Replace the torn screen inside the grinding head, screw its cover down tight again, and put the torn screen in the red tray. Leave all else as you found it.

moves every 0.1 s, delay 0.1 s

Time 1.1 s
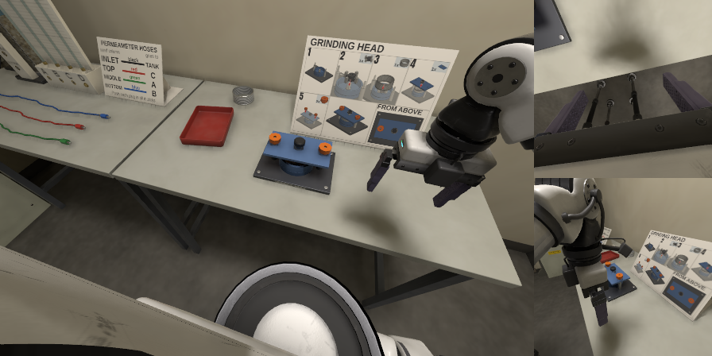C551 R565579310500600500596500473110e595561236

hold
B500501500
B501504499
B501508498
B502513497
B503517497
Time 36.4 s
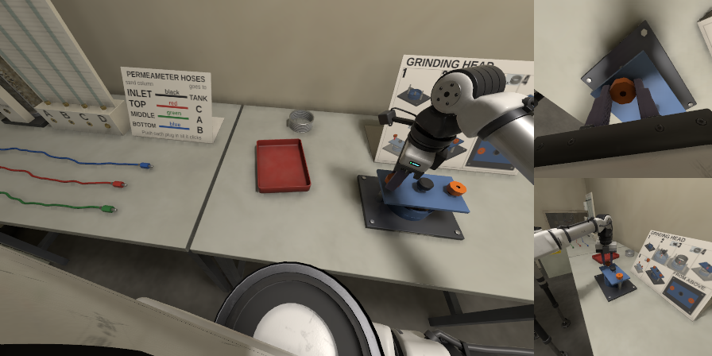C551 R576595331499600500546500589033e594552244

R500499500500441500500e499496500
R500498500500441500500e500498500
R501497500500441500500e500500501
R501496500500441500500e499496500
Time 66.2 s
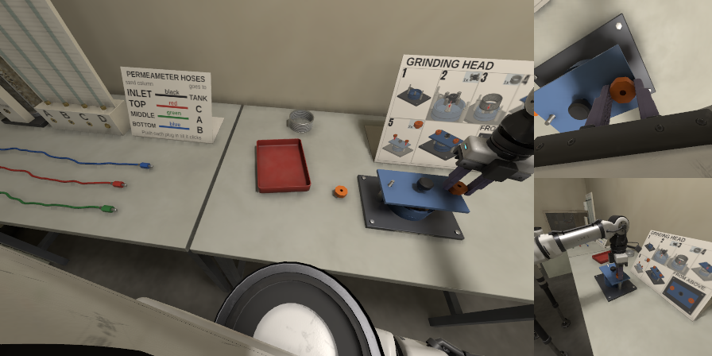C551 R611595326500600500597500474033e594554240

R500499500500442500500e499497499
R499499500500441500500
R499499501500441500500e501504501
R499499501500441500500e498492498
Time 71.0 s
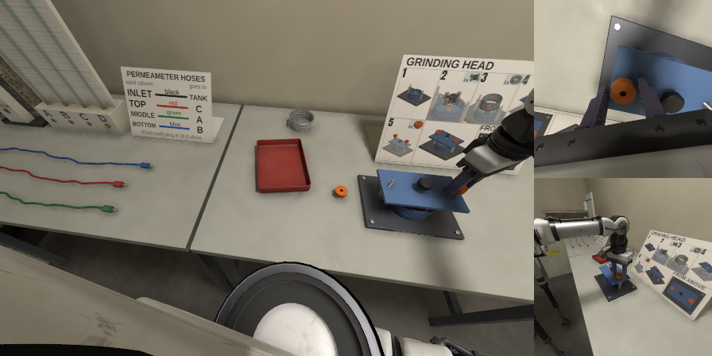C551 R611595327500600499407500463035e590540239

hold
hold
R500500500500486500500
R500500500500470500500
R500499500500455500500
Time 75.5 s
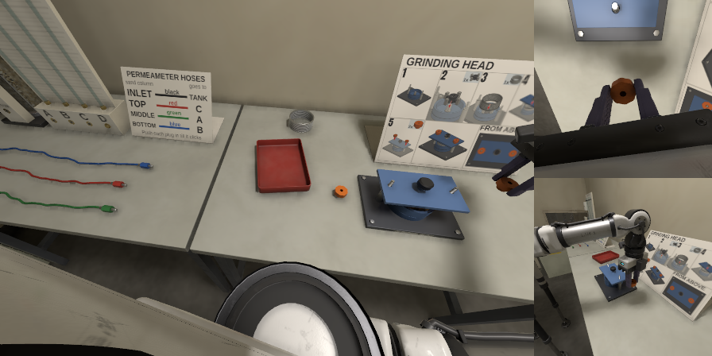C551 R636593326499600500496500600032e594548247

R500544500500529500500
R500533499500521500500
R500522500500512500500
R500515500e502513499
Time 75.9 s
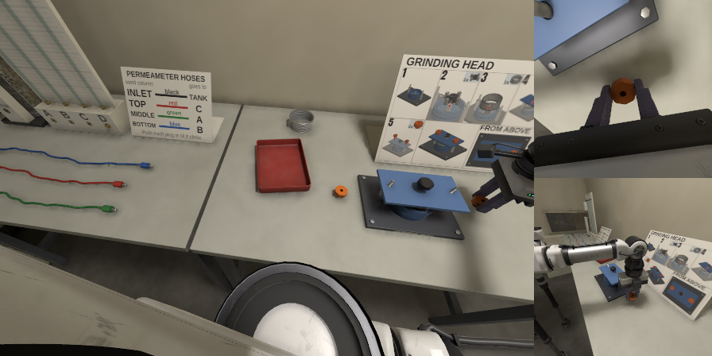C551 R636611326499600500536500593032e595555245

R500511500
R500507500500500500500
R500502500
hold
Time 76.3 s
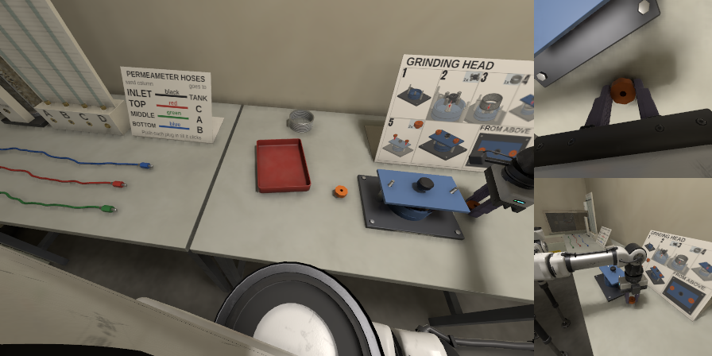C551 R636616326500600500540500592032e596559245

hold
R500500500500500500516
hold
hold
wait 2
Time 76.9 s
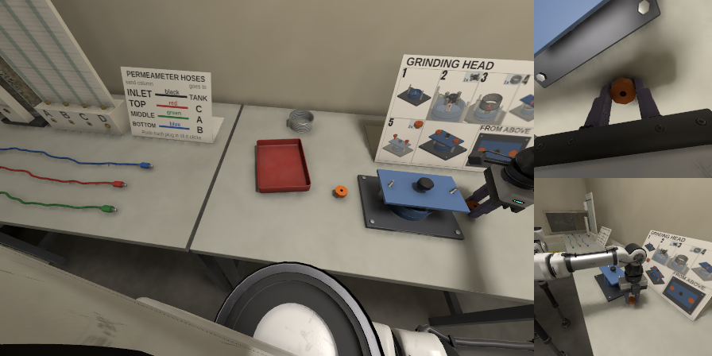C551 R636616326500600500540500592041e596559245

hold
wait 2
R500494500
R500486500500501500500
R500473501500506500500
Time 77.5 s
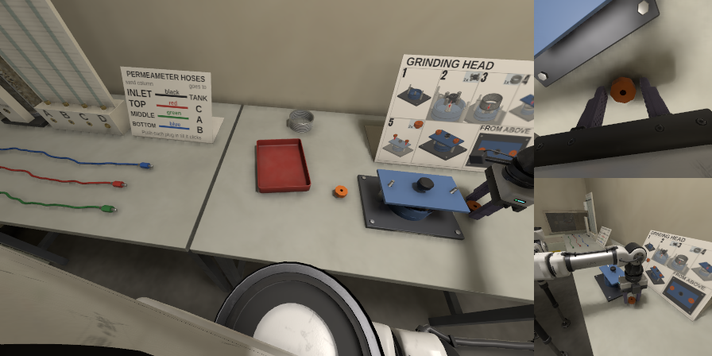C551 R636614326500600500540500592048e596559245

R500461501500513500500e497479505
R500452500500521500500e495472505
R498449499500527500504e494471505
R489454501500527500500e493474502
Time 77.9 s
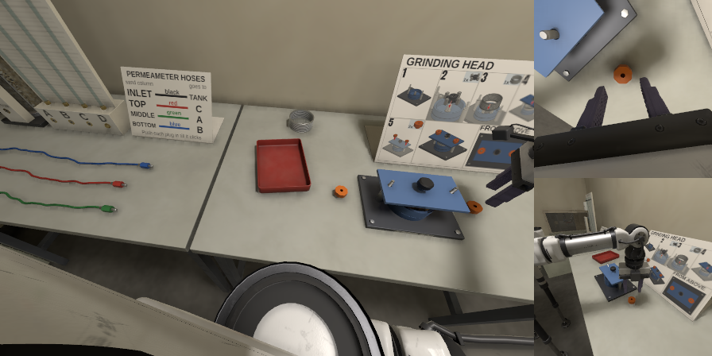C551 R636595326500600500564500577048e594548247

R478464503500526500500e493478498
R464479504500527500500e493482490
R453492504500528500500e493484485
R447500503500529501500e493486484
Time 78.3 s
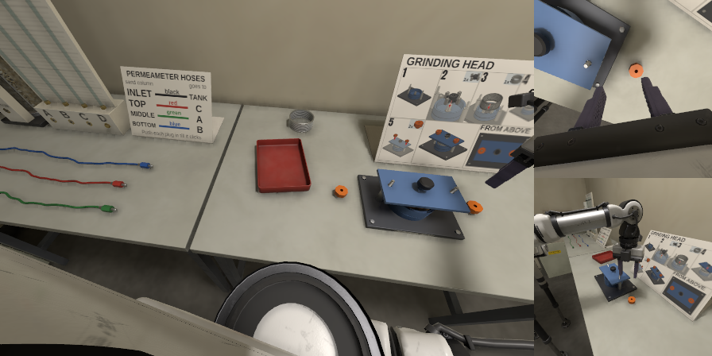C551 R625585327500600500586500550052e592541245

R447501503500529501500e493487487
R447500504500528501500e497495492
R450500505500526501500e500502495
R461501503500521501500
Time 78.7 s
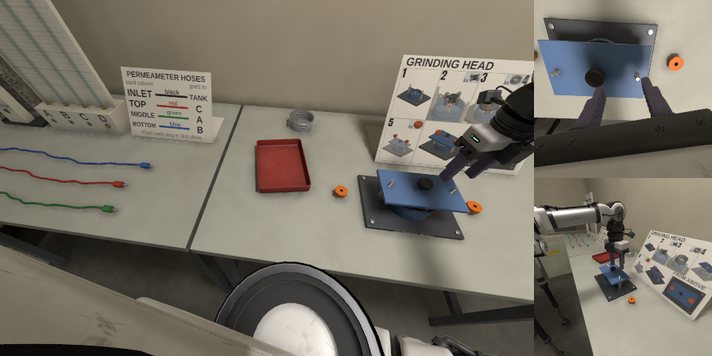C551 R602585328500600500599500511052e589537240

R475503501500515501500
R488506500500510501500
R496509501500507501500e503508500
R500508501500504500500e504509501
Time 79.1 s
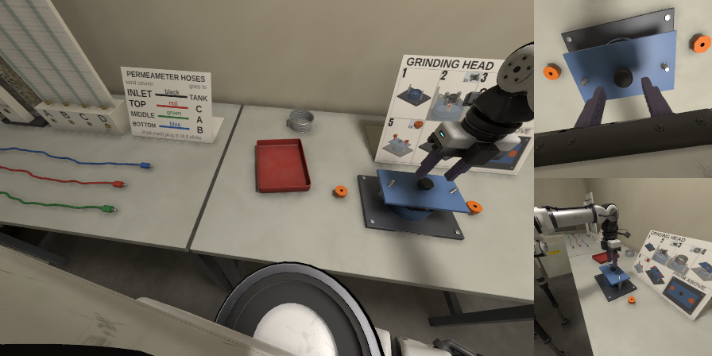C551 R593586328500600500600500491052e589536239

hold
hold
hold
R500504500
